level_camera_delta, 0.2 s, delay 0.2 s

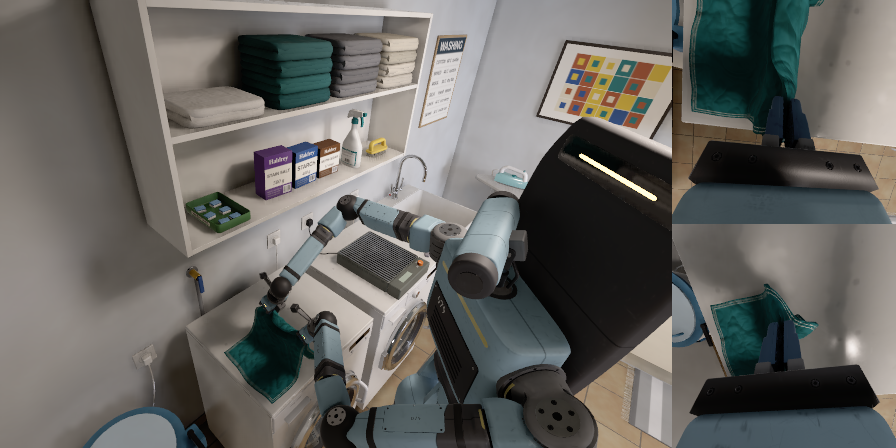R -181 1047 965, -31 91 26, 65 0 76, 5. L -37 1046 843, -43 83 36, 65 1 76, 7. Camera 1203, 4 55 84, 100 -8 0

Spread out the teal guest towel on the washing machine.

R480554477500500500496 L481554476500500500499
